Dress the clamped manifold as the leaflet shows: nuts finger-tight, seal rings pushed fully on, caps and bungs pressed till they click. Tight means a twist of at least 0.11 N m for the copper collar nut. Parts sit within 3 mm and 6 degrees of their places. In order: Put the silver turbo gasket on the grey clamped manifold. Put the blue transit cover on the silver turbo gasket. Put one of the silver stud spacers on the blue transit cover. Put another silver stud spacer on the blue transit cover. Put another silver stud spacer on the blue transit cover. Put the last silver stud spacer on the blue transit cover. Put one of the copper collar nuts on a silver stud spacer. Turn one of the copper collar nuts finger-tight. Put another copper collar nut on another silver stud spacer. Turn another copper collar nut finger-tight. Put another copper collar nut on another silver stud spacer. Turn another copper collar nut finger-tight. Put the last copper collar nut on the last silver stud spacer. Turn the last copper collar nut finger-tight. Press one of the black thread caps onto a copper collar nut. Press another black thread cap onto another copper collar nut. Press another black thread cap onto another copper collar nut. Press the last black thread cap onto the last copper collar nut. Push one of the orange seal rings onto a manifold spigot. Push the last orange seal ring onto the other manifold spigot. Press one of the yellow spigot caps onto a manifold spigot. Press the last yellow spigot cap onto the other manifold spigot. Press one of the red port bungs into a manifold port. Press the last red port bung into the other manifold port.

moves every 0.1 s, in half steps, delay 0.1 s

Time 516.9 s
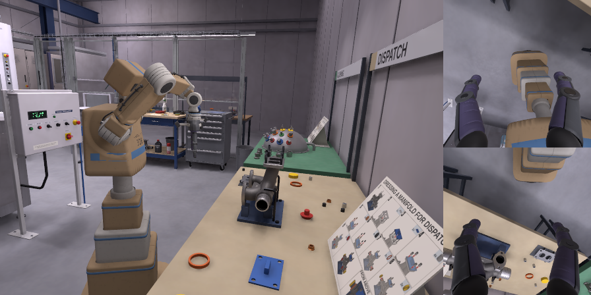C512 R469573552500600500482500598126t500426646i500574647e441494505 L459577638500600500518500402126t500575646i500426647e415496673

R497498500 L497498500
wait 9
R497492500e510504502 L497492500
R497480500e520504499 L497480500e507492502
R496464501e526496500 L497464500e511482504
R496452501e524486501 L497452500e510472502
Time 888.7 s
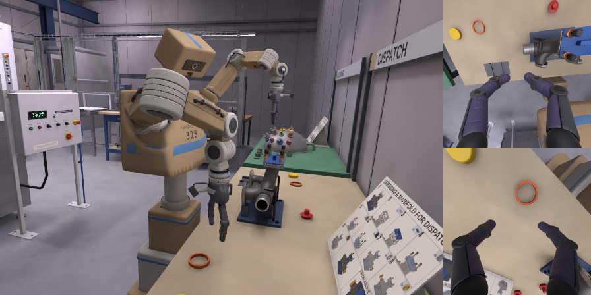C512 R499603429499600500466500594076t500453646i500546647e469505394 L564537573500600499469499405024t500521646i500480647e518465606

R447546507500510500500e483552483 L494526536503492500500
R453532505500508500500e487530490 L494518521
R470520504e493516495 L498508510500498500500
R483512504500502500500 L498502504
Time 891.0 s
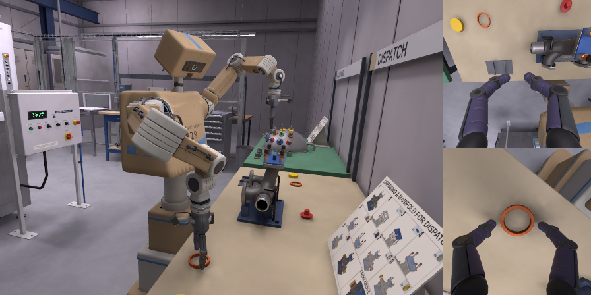C512 R487625431500600500474500596072t500456646i500544647e467525391 L563543580500600500475500403024t500521646i500480647e518469615

Rt500501500i500498500
Rt500501500i500498500
Ri500499500
Rt500501500i500498500
Rt500501500
Ri500498500
Rt500501500
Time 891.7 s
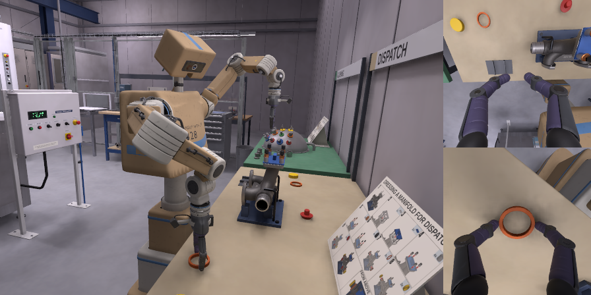C512 R487627431500600500474500596063t500459646i500539647e468527391 L563543580500600500475500403024t500521646i500480647e518469614

Ri500498500
hold
Rt500501500
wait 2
R498494501t500501500i500498500
R498490501
R498482501e496496498
R498474501t500502500e495490497
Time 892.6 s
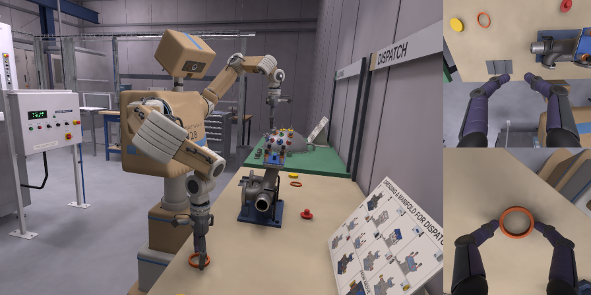C512 R487626431500600500474500596062t500460646i500538647e467526391 L563543580500600500475500403024t500521646i500480647e518469614

R504462502e500480500
R518454503e508474504
R552456507 L497498503
R584464511
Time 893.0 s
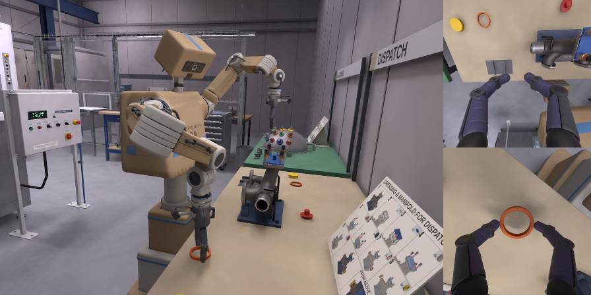C512 R489619431500600500474500597061t500461646i500538647e467523391 L563543580500600500475500403024t500521646i500480647e518469614

R595472518503502500500
R594474524509504498500
R577480522525508493500
R556486518540514488500
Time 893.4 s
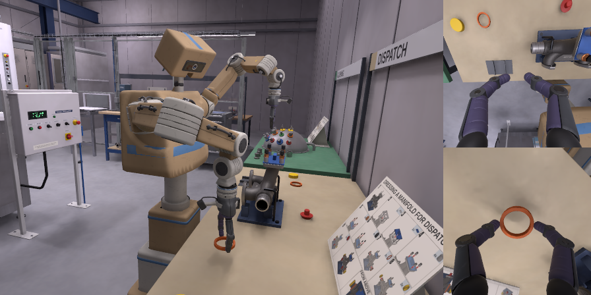C512 R509612435500600503475497597060t500461646i500538647e478518396 L563543580500600500475500403024t500521646i500480647e518469615

R543488514547516488500
R537490514546516490500
R535490515551516492500
R532492517551516492500
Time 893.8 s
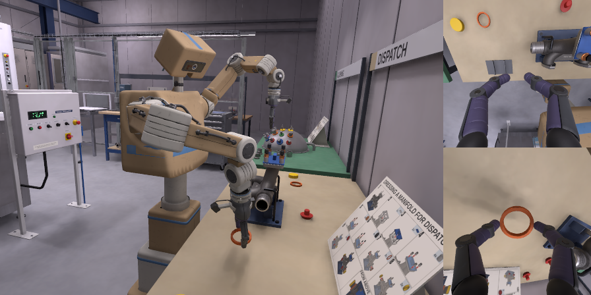C512 R520610439508594533485468594060t500461646i500538647e470523392 L563543580500600500475500403024t500521646i500480647e518469615

R527492517549514494500
R524492519550514495500
R522494521552514497500
R522494523550512498500
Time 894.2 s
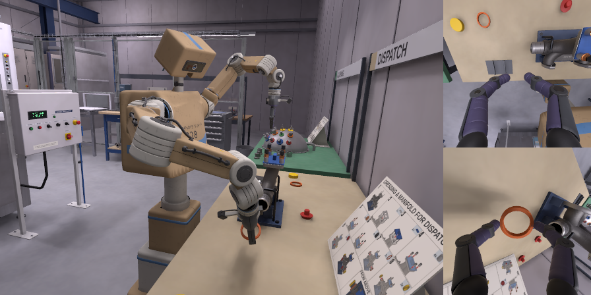C512 R527608444517575564492436577060t500461646i500538647e465530390 L563543580500600500475500403024t500521646i500480647e518469615

R522496526550510498500
R520496530551510499500
R517494533552508501500
R516494536551506502500
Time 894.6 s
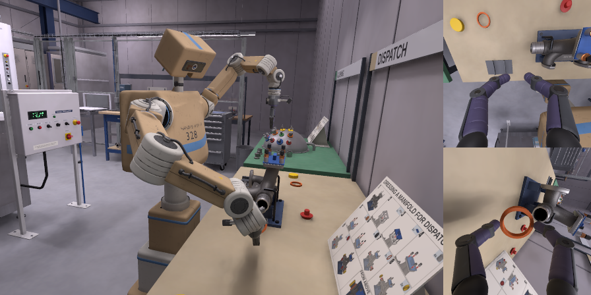C512 R533606450522547585497413549060t500461646i500538647e466540392 L563543580500600500475500403024t500521646i500480647e518469615

R512496537545506502500
R508496538542506501500
R504494536534504501500
R501494536527502501500
